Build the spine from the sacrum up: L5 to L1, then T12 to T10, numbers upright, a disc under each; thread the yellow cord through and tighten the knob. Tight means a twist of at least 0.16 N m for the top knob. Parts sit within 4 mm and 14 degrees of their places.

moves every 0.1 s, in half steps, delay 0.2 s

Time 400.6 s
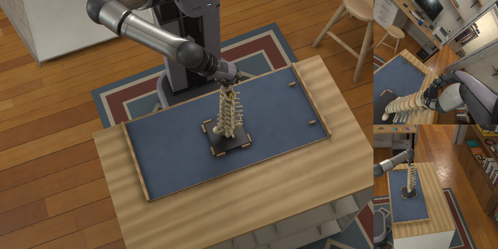C564 R510827437500600500600500507023t513522604i520557605m506557605r491536547e427783474

R502506496
R504508498
R504506502
R504506504500500500500
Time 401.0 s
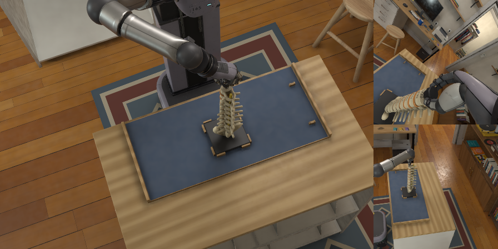C564 R510827436500600500600500507023t513522604i520557605m506557605r491536547e427783474

Rt503521493i498490497m499490496
R502506504
hold
R500506504t502523493i498489497
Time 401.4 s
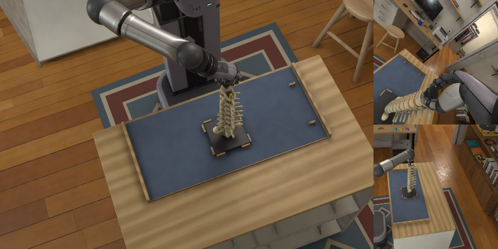C564 R511827436500600500600500507023t513522604i520557605m505557605r491536547e427783474

R498504502t502523492
R498504500
R498506498
R500506498
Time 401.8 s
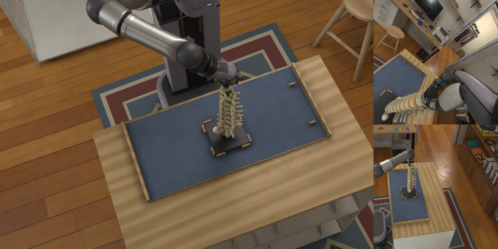C564 R510827437500600500600500507023t513522604i519557605m505557604r491536547e427783474

R502506498
hold
R504506500
Rt502521493
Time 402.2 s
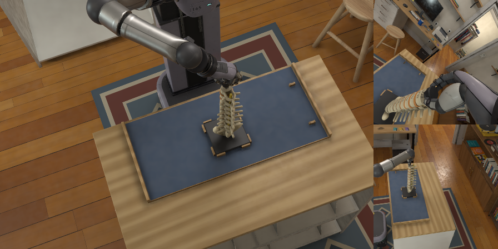C564 R510827436500600500600500507023t513522604i519557605m505557605r491536547e427783474

hold
R502500504
hold
hold
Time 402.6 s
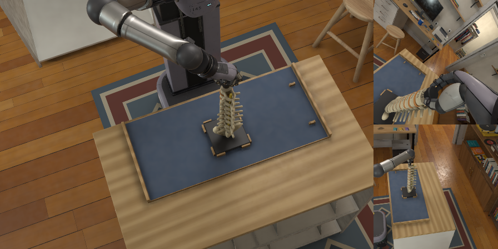C564 R510828436500600500600500507023t513522604i519557605m505557605r491536547e427783474

hold
R502504502
hold
R502506502t501520494
R502506502
R502508502
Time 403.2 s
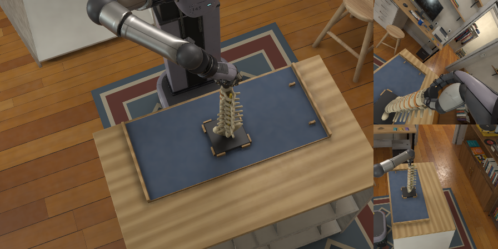C564 R510828436500600500600500507023t513522604i519557605m505557605r491536547e427783474

hold
R502506504
R500506504
hold
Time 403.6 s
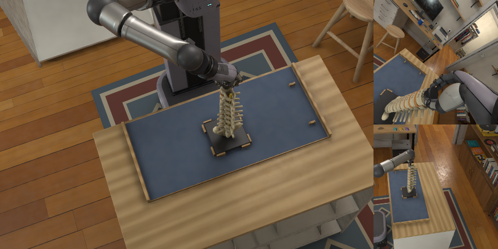C564 R511829436500600500600500507023t512522604i519557605m504557605r491536547e427783474

hold
hold
R502506504
hold
R502504502
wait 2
R502502504
hold
R502502502
R502500500
R500498502
hold
R500496504
R500496506
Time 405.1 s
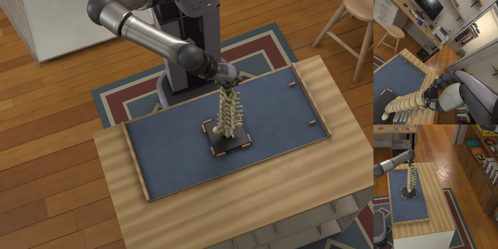C564 R511829436500600500600500507023t512522604i519557605m504557605r491536547e427783473

R500500506
R500502506
R500504504
R502508502
R502510502
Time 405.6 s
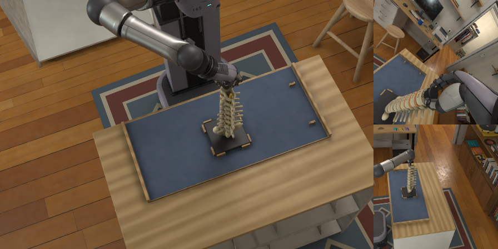C564 R510828436500600500600500507023t512522604i519557605m504557605r491536547e427783474

R502512502m500491497
hold
R500510504
R502508504
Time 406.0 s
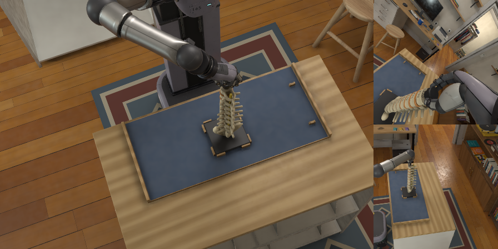C564 R511829436500600500600500507023t512522604i519557605m504557605r491536547e427783474

R504506502
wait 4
R504504504
R506502502
R504504500
hold
hold
R504506500
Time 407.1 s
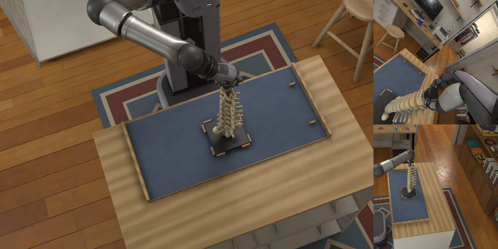C564 R511829436500600500600500507023t512522604i519557605m504557605r491536547e427783474

hold
R504504500
hold
hold
R502504500
R502506500
hold
hold
R502504498
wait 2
R500504500
R500506500
hold
R500504498
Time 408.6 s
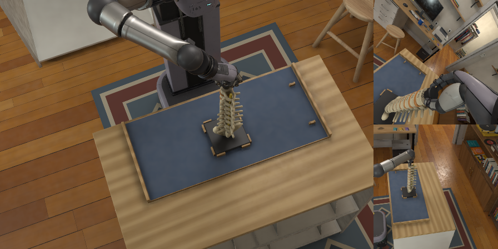C564 R511829436500600500600500507023t512522604i519557605m504557605r491536547e427783473

R498502496
R500504500
hold
R500508502
R502510502
R502512502t501519494i499489497
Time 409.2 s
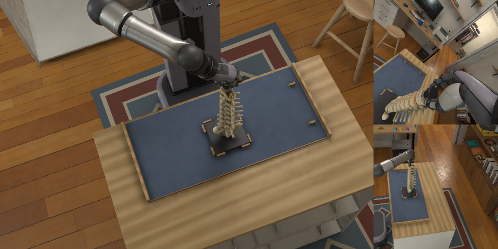C564 R510828436500600500600500507023t513522604i519557605m504557605r491536547e427783474

R500514502
R500514500m501492498
hold
R498510500
R498508500m500491497
R500506502
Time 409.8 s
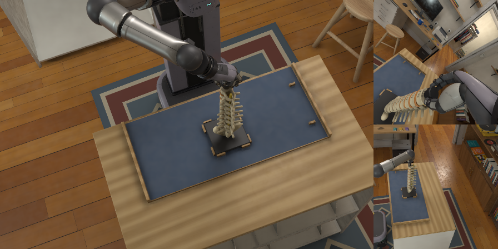C564 R510829436501600499600500507023t512522604i520557605m505558605r491536547e427783473

R500508502
hold
R500510502t502518495
R500512502
R498512502
R496510502
R496508502
R498506504
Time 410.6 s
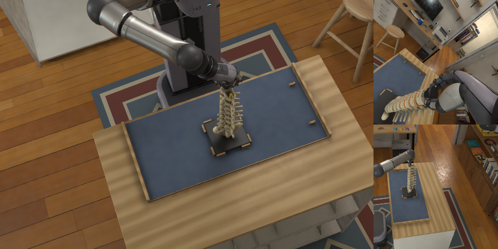C564 R510829436500600500600500507023t512522604i520557605m505558605r491536547e427783474

R502508504
R502510504
Rt502517495i498490497m500491497
R500512504
hold
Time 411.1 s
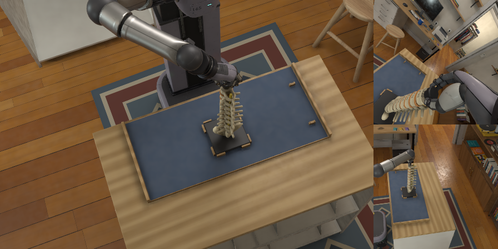C564 R510829436500600500600500507023t512522604i520557605m505558605r491536547e427783474

R500510508
R500508504t503518494i499489497
R502508502
R502510502
hold
Rt503520494m500490497
R502508504t503521493i498488496
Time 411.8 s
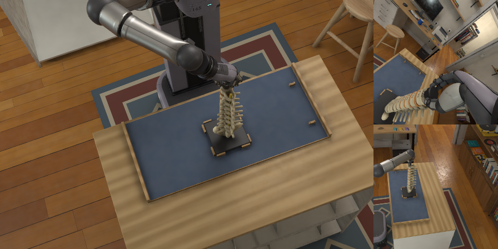C564 R510829436500600500600500507023t512522604i520557605m505558605r491536547e427783474

R502506506
R502504506m500490496
R502504504
hold
R502506502
R502504502
R502502504
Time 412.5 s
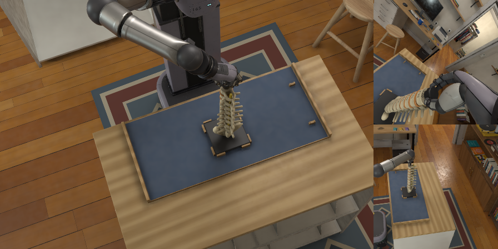C564 R511829436500600500600500507022t512522604i520556605m505557605r491536547e427783474

R504500506
R504502504
R504504504
hold
R504506504
hold
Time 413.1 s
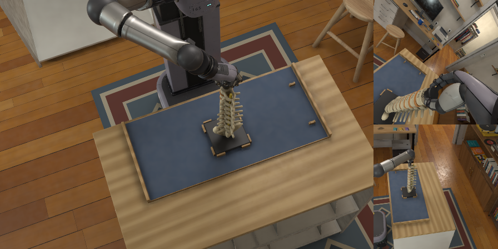C564 R511829436500600500600500507023t512522604i520556605m505557605r491536547e427783474

R504504504t504523493
R506502504
R504502502
R504504502
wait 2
Rt504522493i498490497m500492497
R506502502
hold
R504502502
R502504500
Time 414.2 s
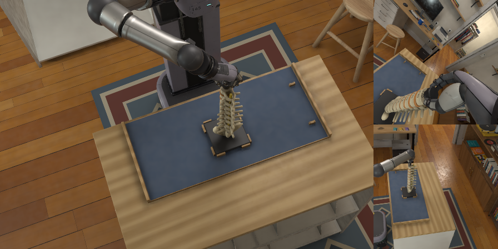C564 R511829436500600500600500507023t513521605i520556605m505557605r491536547e428783474

R502506500
hold
R504504502
R504502500
R504502498
R502504498
hold
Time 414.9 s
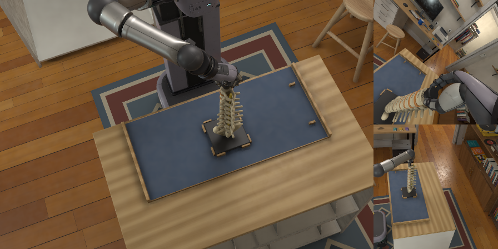C564 R511829436500600500600500507023t513521605i520556605m505557605r491536547e428783473

R502506500
hold
R504504498t502523492
R502502498
R502504498
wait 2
R502506500t502523492i498488497m499490497
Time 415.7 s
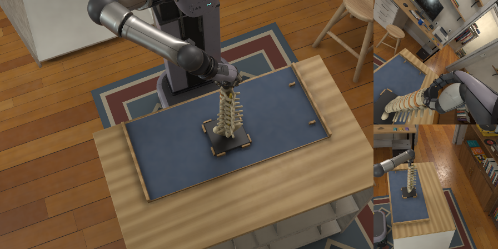C564 R511829436500600500600500507023t514522604i520557605m505557605r491536547e428783473

R502506498
R502504496
R502502496
R502504498t501521493m500491497
hold
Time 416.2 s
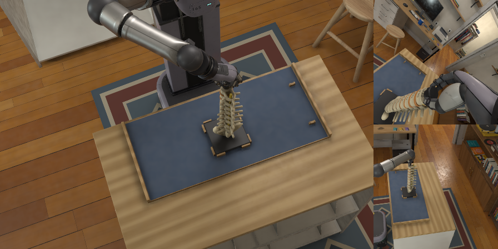C564 R511829436500600500600500507022t514522604i520557605m504557605r491536547e427783473

R502506500
Rt501520493i499489496m500492497
R500506496
R500504496
R500502498t500522493i498488497m501491497
R502504500t501524491i498487496m500490496
Rm500489496
R502506500t500523492
R502508500m500490496
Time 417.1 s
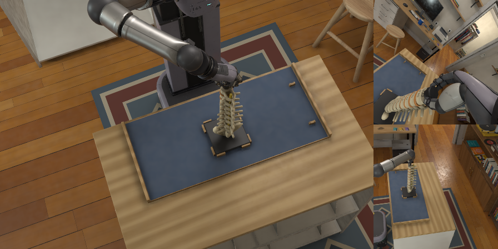C564 R510829436500600500600500507022t514522604i520557605m505557605r491536547e427783473

R502510500
R502510498
R500508496
R498506498
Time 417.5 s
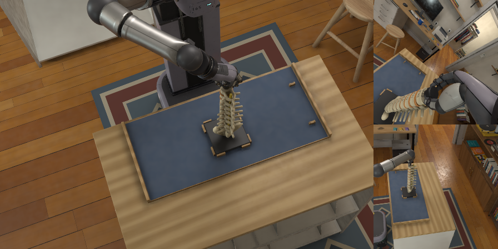C564 R510829436500600500600500507022t513522604i520557605m505557605r491536547e427783473

R500504500
R500506500
hold
hold
R500510500
